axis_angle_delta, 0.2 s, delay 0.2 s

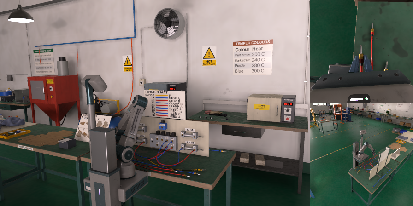R 270 321 889, -6 49 -87, 99 14 0, 14. Base. Camera -1316 -1062 1625, 85 50 -16, 50 -87 -3

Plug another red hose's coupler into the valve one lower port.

position: 3.4 -1.8 7.8; rotation: 0.04 0.03 -1.00 10.7; gripper: 0.0
base: 0.0 0.0 0.0
